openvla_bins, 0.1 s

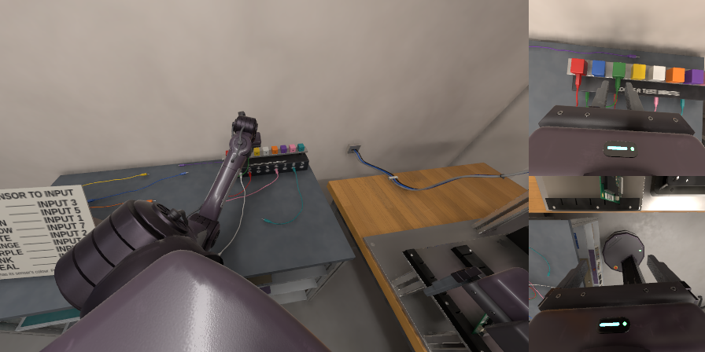R 299 234 254, 0 70 71, 24 69 -68, 110. L -79 -118 794, -8 23 97, 99 -11 11, 30. Base. Head 42 45. Camera 1463, 0 -70 -71

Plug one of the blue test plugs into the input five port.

128 128 128 128 128 128 255 127 129 123 133 128 128 69 128 128 128 128 128
